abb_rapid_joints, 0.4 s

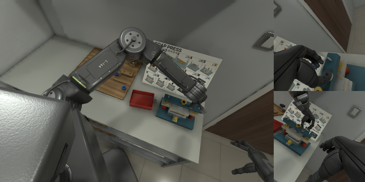R joints 62 54 -49 98 95 -68 -4, 542 -189 250, -10 27 -96, 72 68 12, 81, tips 13 -10 103, 18 89 104, 3 90 105, -11 90 102, -24 88 86. L joints 108 19 -122 88 69 -53 81, 620 60 177, 0 2 -100, -100 -1 0, 29, tips 13 -18 104, 20 -60 105, 5 -60 105, -8 -34 55, -18 -33 50. Torso joints 789. Base. Camera 187 -57 753, 29 47 -83, 88 -47 4
T_ROB_R: MoveAbsJ [62.3,54.4,-48.5,98.2,95.0,-67.7,-4.3], vmax, fine, tool0;
T_ROB_R: g_MoveTo 80.6;
T_ROB_R: Set_thumb [12.6,-10.3,103.3];
T_ROB_R: Set_index [17.7,89.0,104.3];
T_ROB_R: Set_middle [3.3,89.5,105.3];
T_ROB_R: Set_ring [-10.5,89.9,102.2];
T_ROB_R: Set_little [-23.6,87.9,85.7];
T_ROB_L: MoveAbsJ [108.0,19.3,-122.3,87.8,68.7,-53.4,81.0], vmax, fine, tool0;
T_ROB_L: g_MoveTo 29.2;
T_ROB_L: Set_thumb [12.5,-18.4,104.4];
T_ROB_L: Set_index [20.1,-60.3,105.4];
T_ROB_L: Set_middle [5.3,-60.2,105.1];
T_ROB_L: Set_ring [-8.5,-34.0,55.2];
T_ROB_L: Set_little [-18.3,-33.0,50.3];
Set_torso [789.3];
Set_base [0.0,0.0,0.0];

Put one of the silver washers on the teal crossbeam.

T_ROB_R: Set_thumb [12.5,-10.3,103.3];
T_ROB_L: MoveAbsJ [107.5,24.3,-121.5,90.3,70.3,-44.6,65.6], vmax, fine, tool0;
T_ROB_L: g_MoveTo 29.1;
T_ROB_L: Set_thumb [12.5,-18.2,104.4];
T_ROB_L: Set_index [20.1,-60.4,105.4];
T_ROB_L: Set_ring [-8.5,-34.2,54.6];
T_ROB_L: Set_little [-18.1,-33.1,50.3];
Set_base [-0.1,0.1,0.0];
